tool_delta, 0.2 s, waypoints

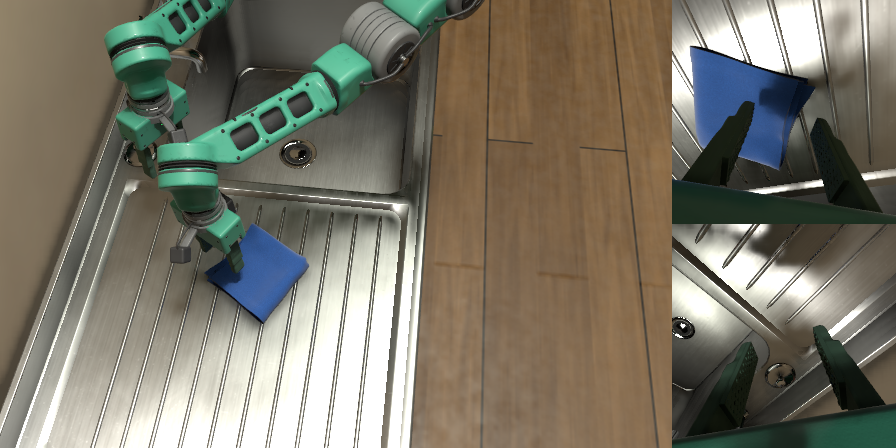R -317 986 736, -5 100 -8, -60 -9 -79, 59. L -215 1053 583, 5 100 -4, -78 6 62, 60. Base. Camera 1113, -2 85 52, 100 2 0

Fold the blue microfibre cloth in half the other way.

R501499500501500500500 L512504542499501500477 B500500500
